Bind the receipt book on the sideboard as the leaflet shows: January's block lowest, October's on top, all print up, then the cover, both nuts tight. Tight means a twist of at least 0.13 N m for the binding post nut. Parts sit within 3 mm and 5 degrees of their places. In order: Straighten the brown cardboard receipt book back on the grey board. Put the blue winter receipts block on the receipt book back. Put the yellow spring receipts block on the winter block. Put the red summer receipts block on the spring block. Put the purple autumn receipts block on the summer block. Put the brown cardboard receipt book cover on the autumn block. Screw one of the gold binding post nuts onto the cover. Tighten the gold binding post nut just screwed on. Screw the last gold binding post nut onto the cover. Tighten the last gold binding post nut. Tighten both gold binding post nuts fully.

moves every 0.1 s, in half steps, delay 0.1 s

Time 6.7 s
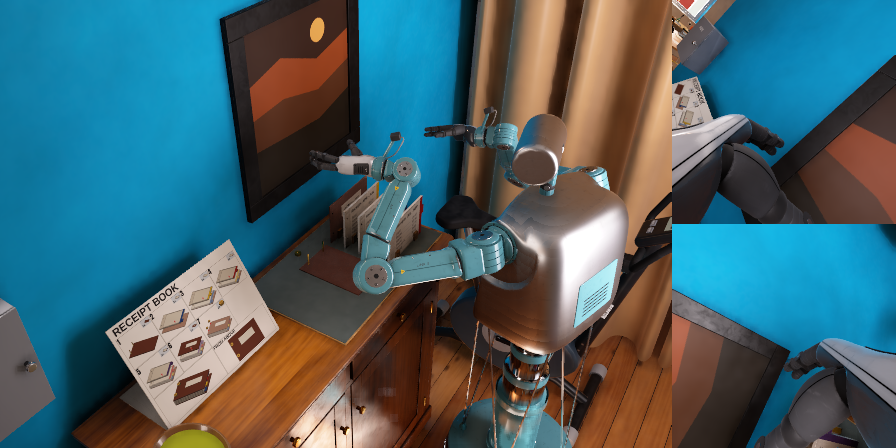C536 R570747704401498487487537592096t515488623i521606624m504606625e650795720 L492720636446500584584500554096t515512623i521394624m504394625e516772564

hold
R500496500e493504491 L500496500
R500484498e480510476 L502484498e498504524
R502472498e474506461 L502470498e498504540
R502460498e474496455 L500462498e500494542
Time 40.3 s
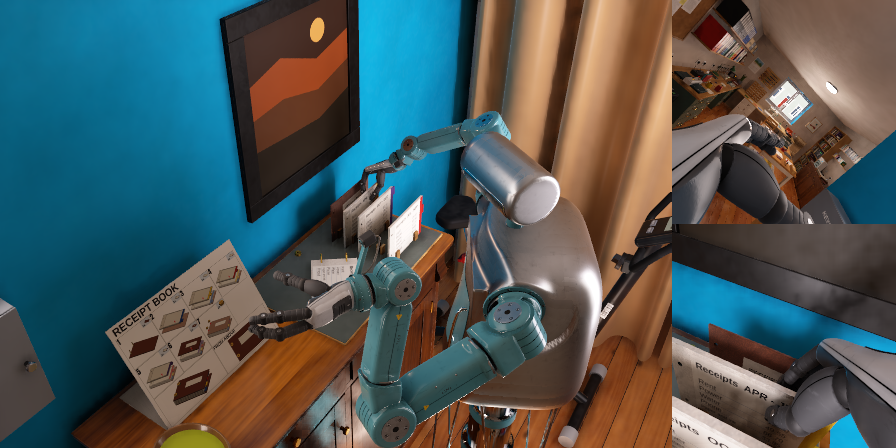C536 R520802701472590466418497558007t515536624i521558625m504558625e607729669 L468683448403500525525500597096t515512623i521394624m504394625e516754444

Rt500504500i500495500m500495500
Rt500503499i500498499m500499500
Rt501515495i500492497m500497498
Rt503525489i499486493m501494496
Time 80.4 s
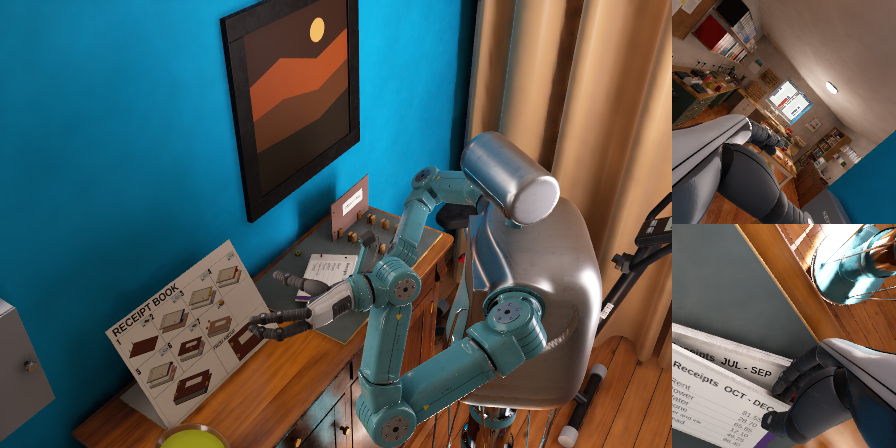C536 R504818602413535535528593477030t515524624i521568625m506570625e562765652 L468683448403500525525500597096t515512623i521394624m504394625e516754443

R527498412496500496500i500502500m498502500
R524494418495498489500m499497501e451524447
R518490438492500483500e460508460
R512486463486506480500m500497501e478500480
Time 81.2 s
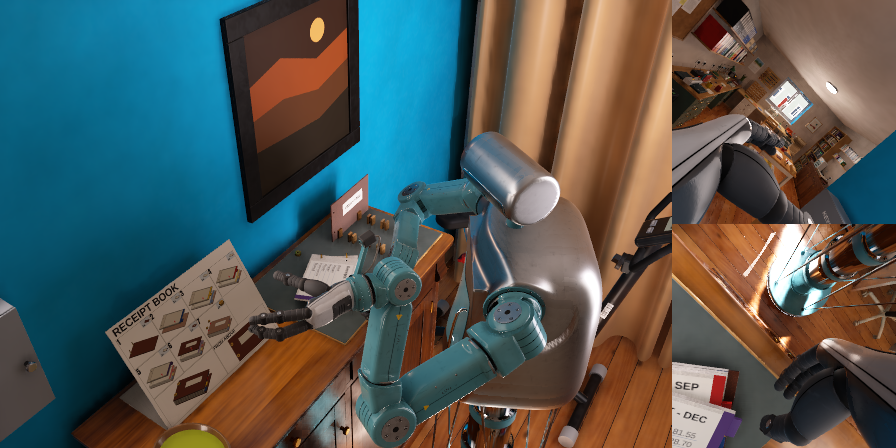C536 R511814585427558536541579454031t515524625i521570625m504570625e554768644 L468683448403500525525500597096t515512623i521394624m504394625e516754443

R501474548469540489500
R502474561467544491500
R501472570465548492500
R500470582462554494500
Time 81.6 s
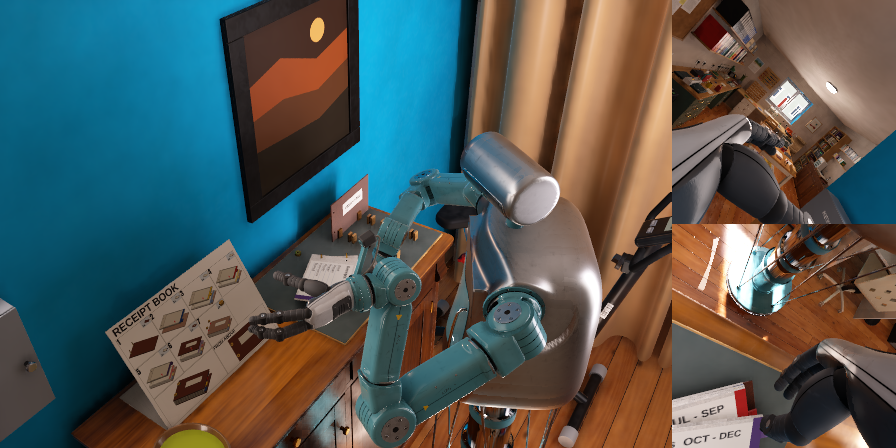C536 R512809598444572540526562426031t515524625i521570625m504570625e565762655 L468683448403500525525500597096t515512623i521394624m504394625e516754443

R499470590462556494500
R500470597462558494500
R500468600462562496500
R501468605460564498500
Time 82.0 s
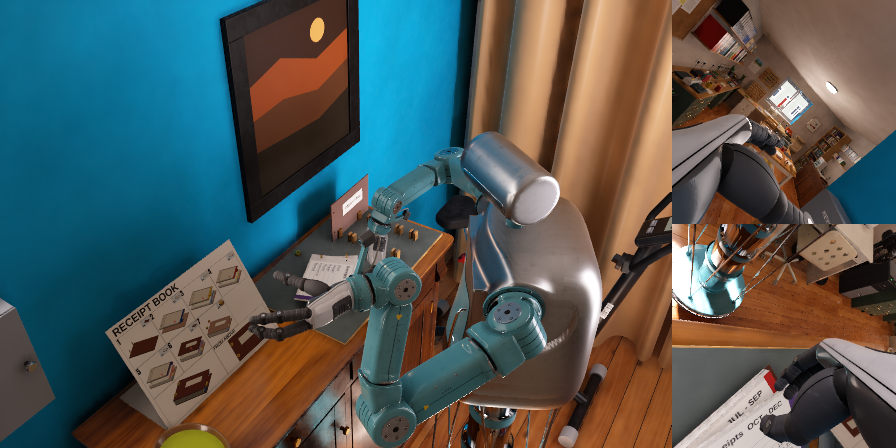C536 R513802618465586538491537408031t515524625i521570625m504570625e584749666 L468683448403500525525500597096t515512623i521394624m504394625e516754443

R501468611460564498500
R500468615462564498500
R500470617462566498500
R502472619462568498500
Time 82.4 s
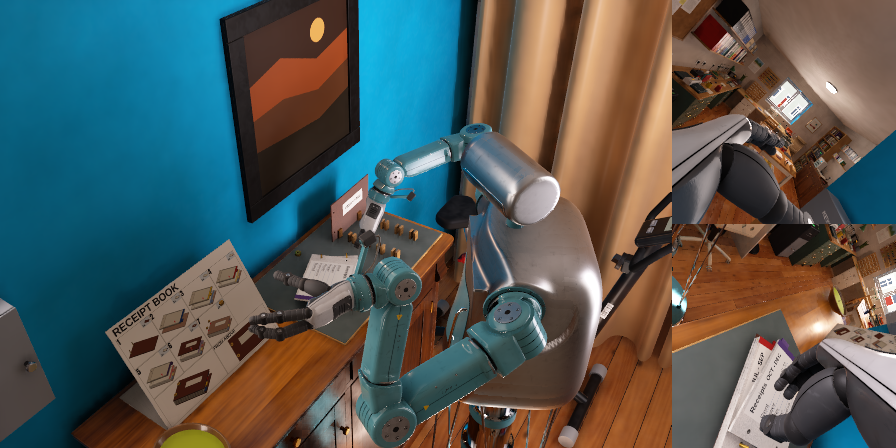C536 R514796641481595524448511415031t515524625i521570625m504570625e601734670 L468683448403500525525500597096t515512623i521394624m504394625e516754443

R504472619462568500500
R504472619462566500500
R504474617462566498500
R502478615464566498500
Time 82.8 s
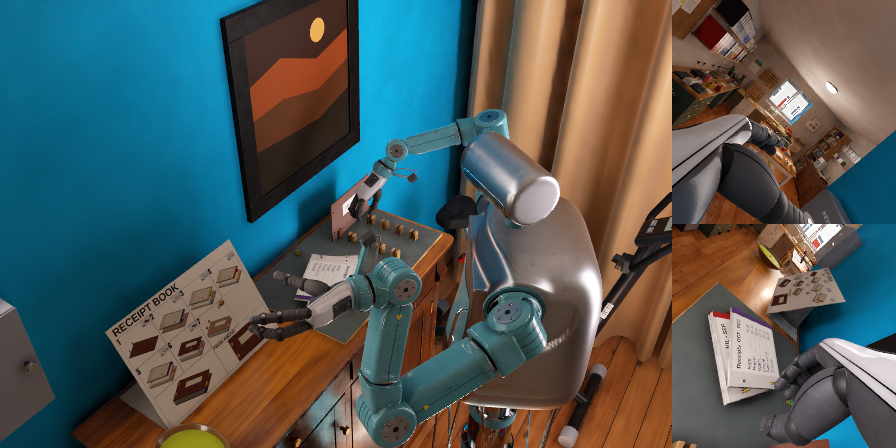C536 R515790666489599503414492450031t515524625i521570625m504570625e608726669 L468683448403500525525500597096t515512623i521394624m504394625e516754443

R503480613466564499500
R503482611466562499500
R503482607468560499500
R504486601470556499500
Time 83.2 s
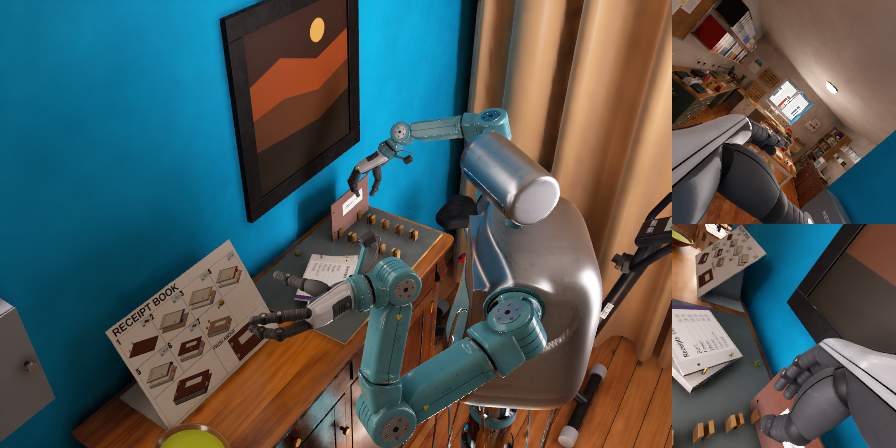C536 R516786688487598483401486497031t515524625i521570625m504570625e607726669 L468683448403500525525500597096t515512623i521394624m504394625e516754443

R502490595472554499500
R501496587474550499500
R500500580478546498500
R499504570480542498500
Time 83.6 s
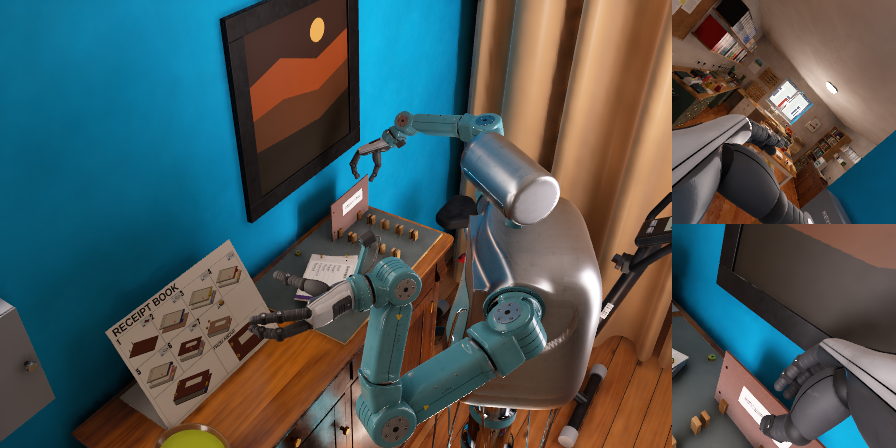C536 R516784707479593470407490536031t515524625i521570625m504570625e603732669 L468683448403500525525500597096t515512623i521394624m504394625e516754443

R498508558482536498500
R498512544486528499500
R497516532490522499500
R494518516
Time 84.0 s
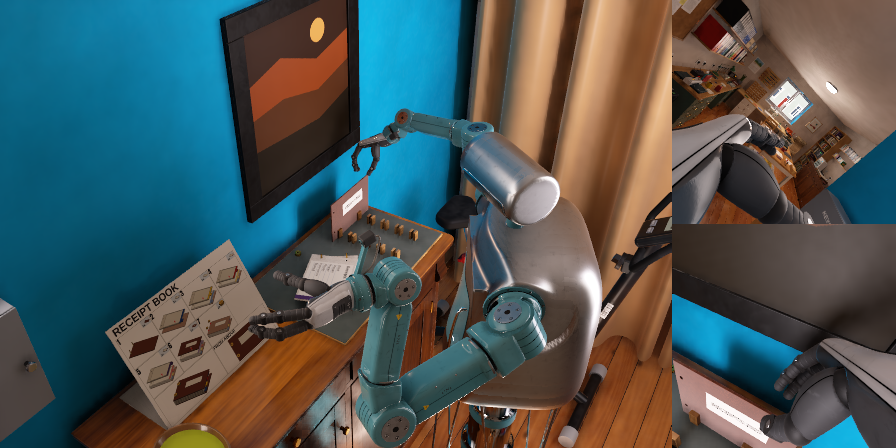C536 R515786717472589464417497556031t515524625i521570625m504570625e597737669 L468683448403500525525500597096t515512623i521394624m504394625e516754443

R494518501500504500500
hold
hold
hold
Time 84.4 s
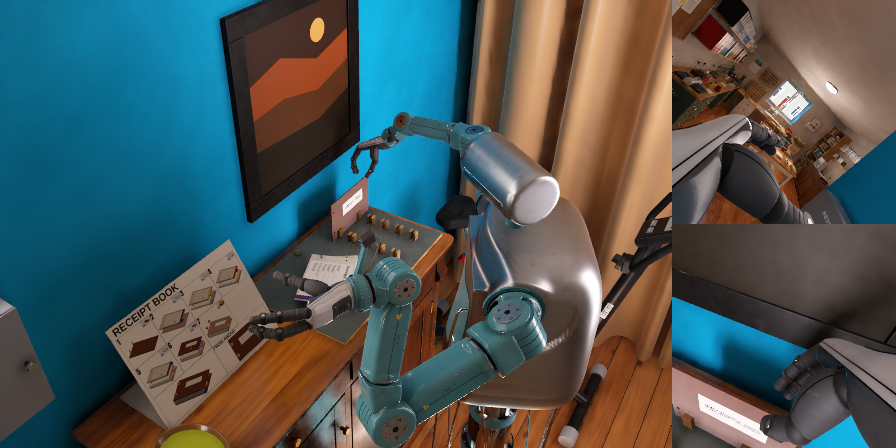C536 R514789717472589465418497557031t515524625i521570625m504570625e597738669 L468683448403500525525500597096t515512623i521394624m504394625e516754443

R498496484506492499500t500505500i500496500m500496500
R495490465512482497500t500508498i500496499m500498499
R495486447517474496500t500502500i500499500m500498500
R495486435521468496500t500503499i500499500m500499500
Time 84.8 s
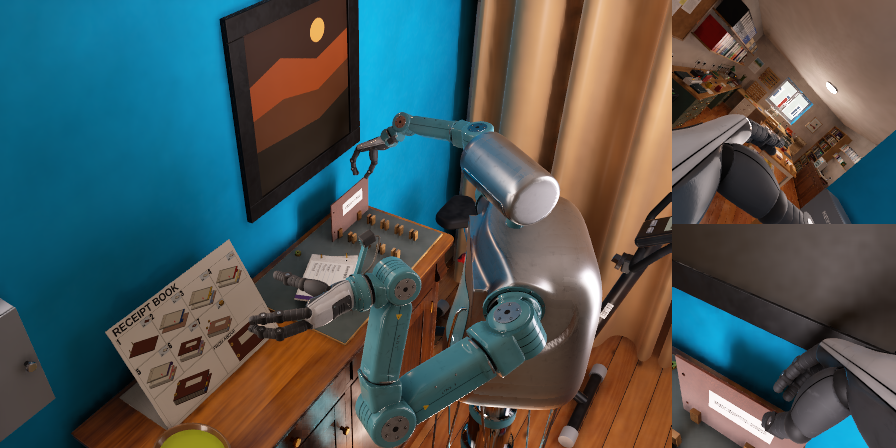C536 R514787711477592469412494548023t515529624i521566625m504567625e600734670 L468683448403500525525500597096t515512623i521394624m504394625e516754444

R492488423525460494500t501510498i500494499m500496500
R489492414527454493500t500499500i500501500m500501500
R483496406531450493500t500505499i500497499m500498499
R482502398533446491500t499494501i500502501m500500501
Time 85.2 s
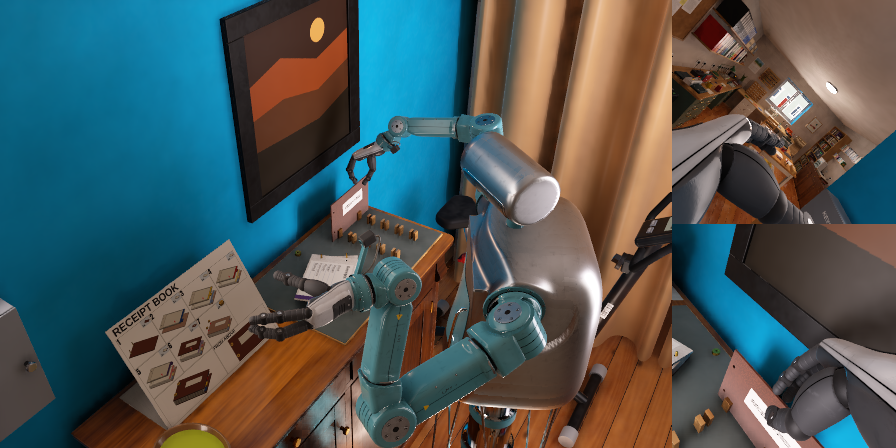C536 R512786693489598483402492516019t516532623i521565625m504566625e605729669 L468683448403500525525500597096t515512623i521394624m504394625e516754443

R483508392535442490500
R481512388537440490500t500496501m500500501
R478518383537438490500t500498501
R476522381539436488500
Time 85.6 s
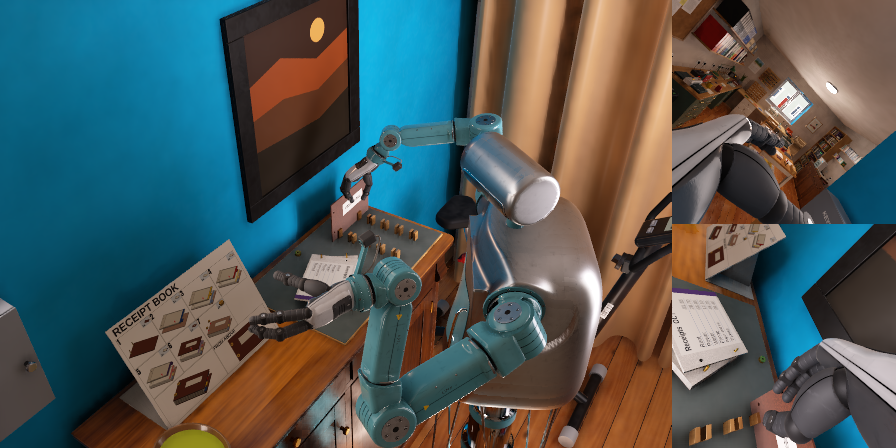C536 R508788671499600509404502471022t515528624i521565625m504565626e602732669 L468683448403500525525500597096t515512623i521394624m504394625e516754444

R478524379539434488500e446548500
R478528379541434488500e434556493
R478530377541434488500e419562486
R480536377541434488500
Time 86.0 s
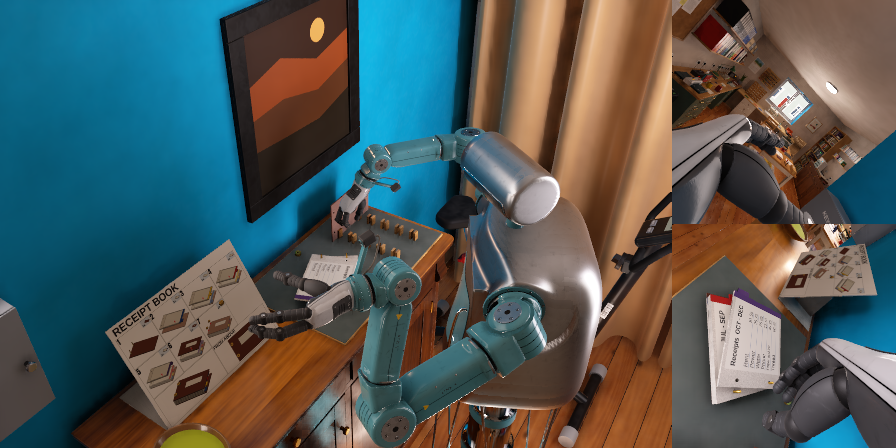C536 R504794646496592538429524434022t515528624i521565625m504565626e588744668 L468683448403500525525500597096t515512623i521394624m504394625e516754443

R480534381541434488500
R480536383541436488500
R481538388539438488500
R483540392539440488500
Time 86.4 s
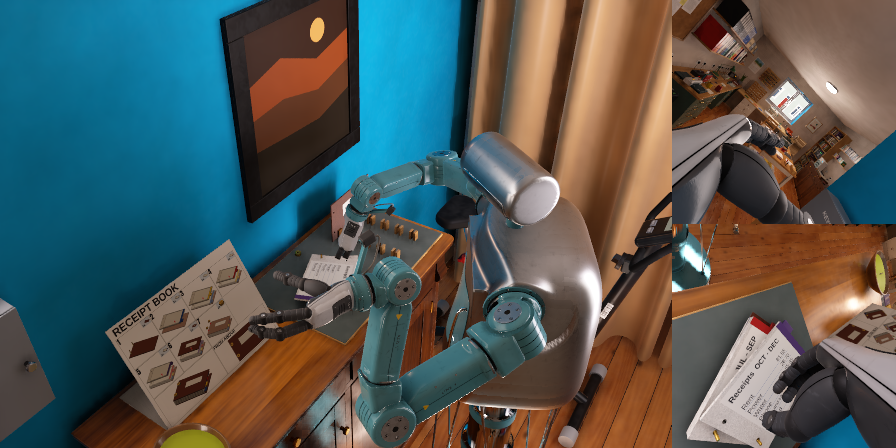C536 R499801622480578559468552421022t515528624i521565625m504565626e567756659 L468683448403500525525500597096t515512623i521394624m504394625e516754444

R484542398537442488500
R486544404535444490500
R487544412533450491500
R488544420531454491500
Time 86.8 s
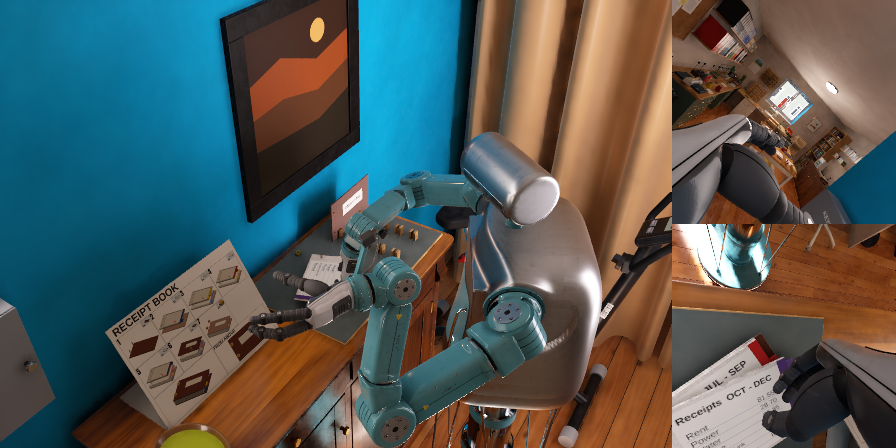C536 R495810602460564566504573432022t515528624i521565625m504565626e550764644 L468683448403500525525500597096t515512623i521394624m504394625e516754444

R489542433527458491500
R490542443523464492500
R493540455519472494500
R495538467515478495500
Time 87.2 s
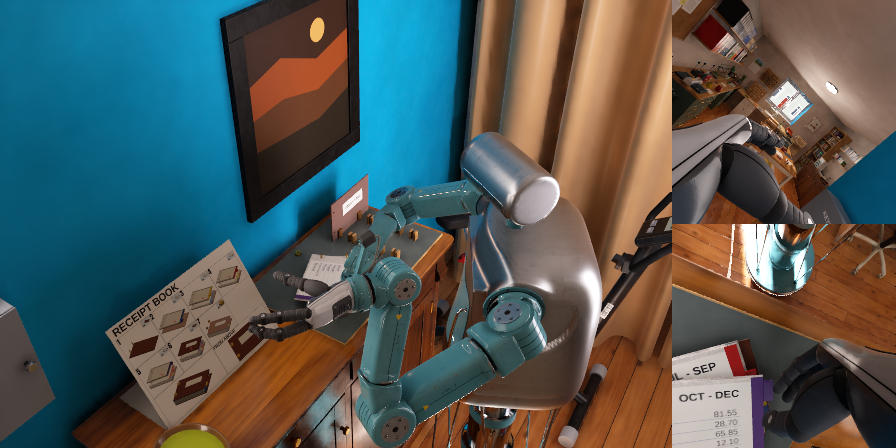C536 R492818589446554564524583450022t515528624i521565625m504565626e542767631 L468683448403500525525500597096t515512623i521394624m504394625e516754443

R498530482
R499522494500496500500
R500512500
hold
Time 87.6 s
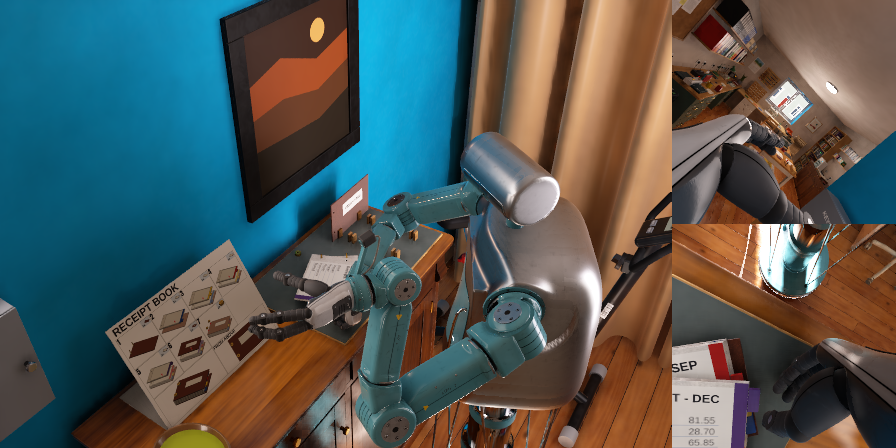C536 R491823587443553563528585454022t515528624i521565625m504565626e541769628 L468683448403500525525500597096t515512623i521394624m504394625e516754443

R500500500500500500500
hold
R500500502
R499506510
R496512520
R497510528
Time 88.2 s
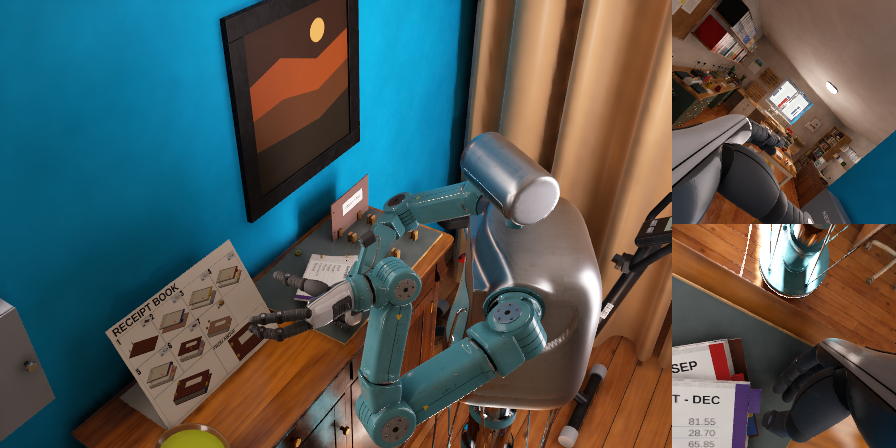C536 R491824588443553563528585454022t515528624i521565625m504565626e542769629 L468683448403500525525500597096t515512623i521394624m504394625e516754443

R497504530
R498500524
R498498516
R499492508
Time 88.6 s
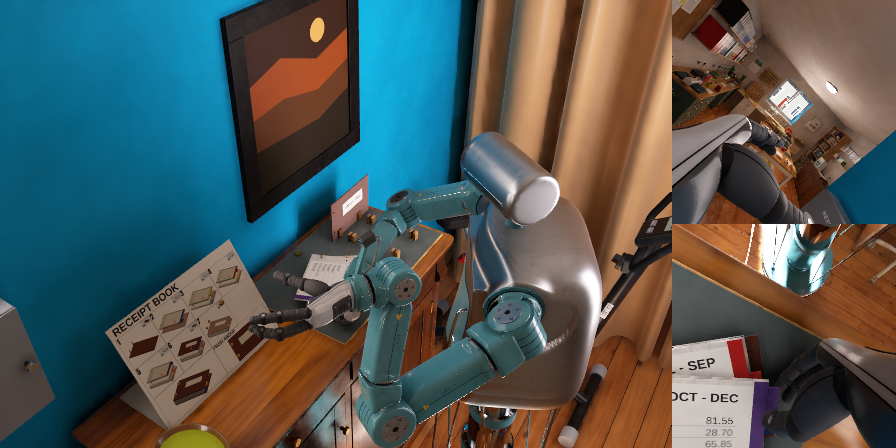C536 R491825594443553563528584454022t515528624i521565625m504565626e544768633 L468683448403500525525500597096t515512623i521394624m504394625e516754443

R500486504
R500480502502500500500
R502478504504500502500
R501482508508502505500
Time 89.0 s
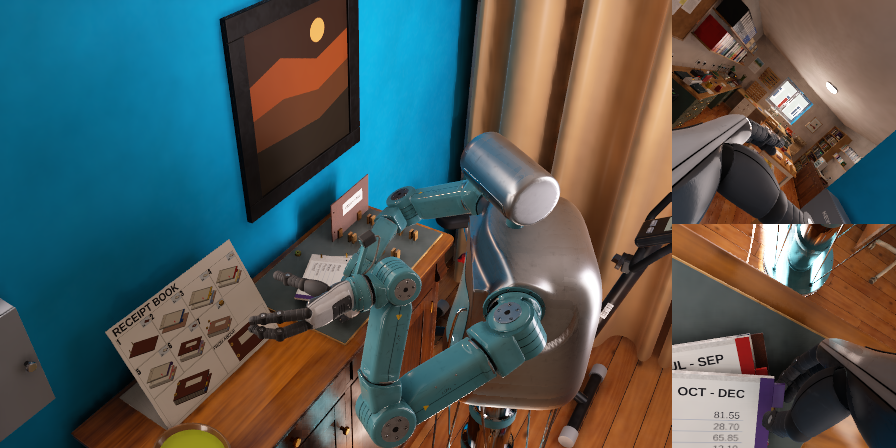C536 R491822595443552563528585455023t515528624i521566625m504565626e543767634 L468683448403500525525500597096t515512623i521394624m504394625e516754443

R502488516512502505500i500499500
R506492525516500506500
R508492535517502508500
R508494539517502506500i500498500
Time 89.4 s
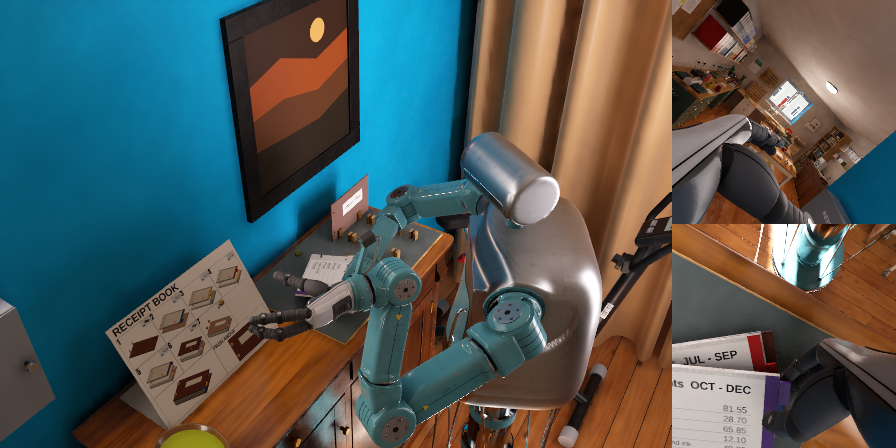C536 R491819599441544568524590463023t515528624i521566626m504566626e544766635 L468683448403500525525500597096t515512623i521394624m504394625e516754443

R506496539518500504500
R505498531514500501500
R506498521512500501500i500498499
R503500510
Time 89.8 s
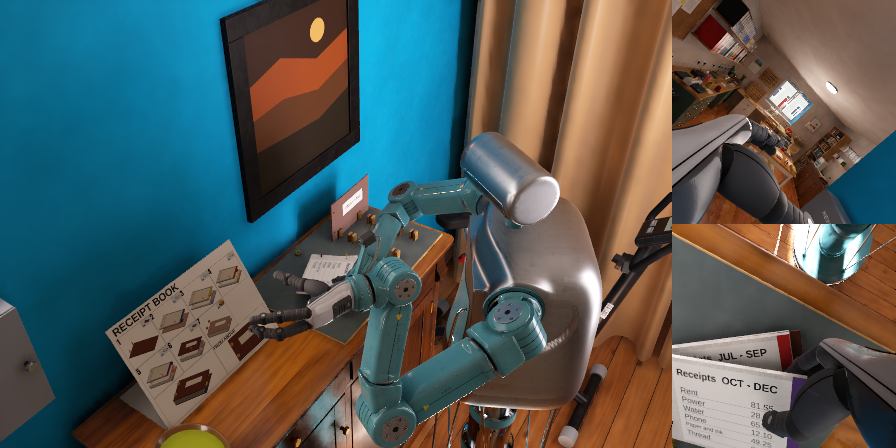C536 R493818606440534573521594473023t515528624i521566626m504566626e545765637 L468683448403500525525500597096t515512623i521394624m504394625e516754443

hold
hold
hold
R503498508t500505500i500501500m500494500
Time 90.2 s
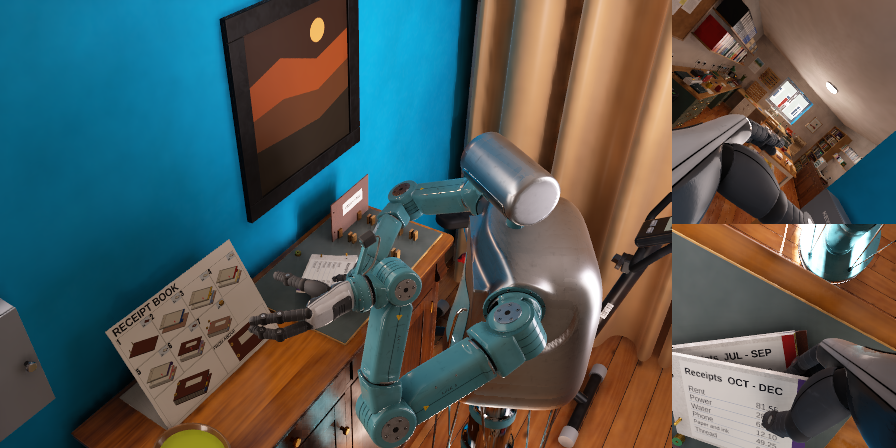C536 R493817607440533573521594474022t515528624i521565625m504565626e545765637 L468683448403500525525500597096t515512623i521394624m504394625e516754443

R507496513
R507496513502500500500t500505500m500494500e503490508
R507498511504500500500t500505500m500500499
R503498506504500500500t500505500
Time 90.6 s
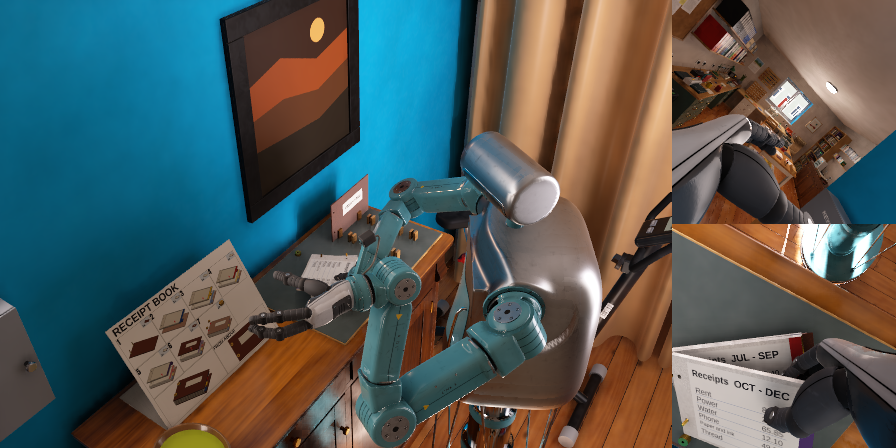C536 R494817609440532573521595476015t515533625i521566625m504561626e546764639 L468683448403500525525500597096t515512623i521394624m504394625e516754443

R502498502504500500500t500505500m500502499
R500498500506498499500t500505500
Rt500505500
R500500500502500500500t500505500
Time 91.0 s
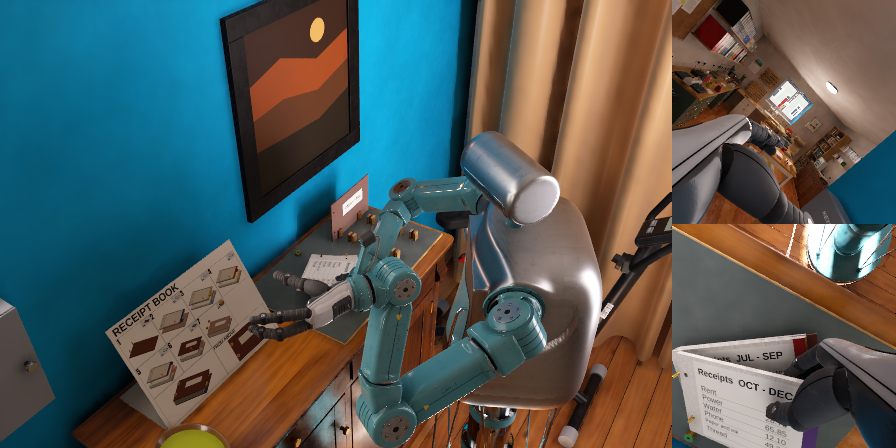C536 R494817610440530574522595479011t515539625i521566625m504563625e546764638 L468683448403500525525500597096t515512623i521394624m504394625e516754443

Rt500502499i500499500
Rt501509496i500493498m500496498
Rt502518491i499487496m501492497
Rt503523488i499483494m501490496
R500498500
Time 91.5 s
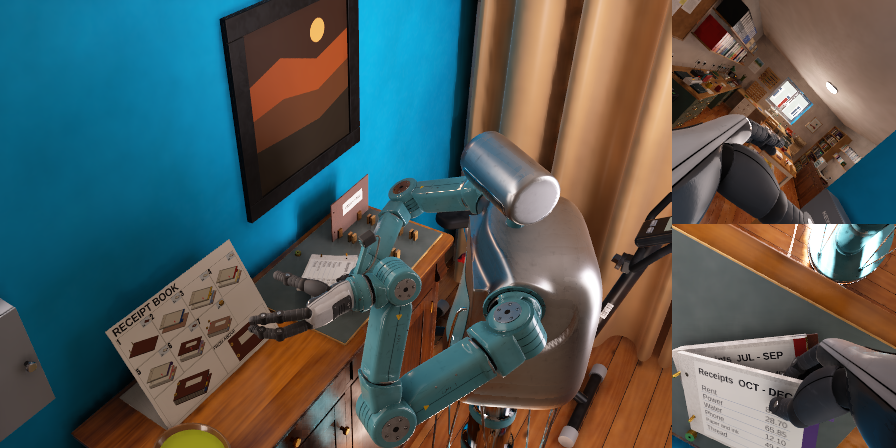C536 R494817610440530574521595479001t516546622i521564624m504561625e546764638 L468683448403500525525500597096t515512623i521394624m504394625e516754443

Rt502519490
R500498500502500498500
hold
R498498498502500496500
R496496498505500492500
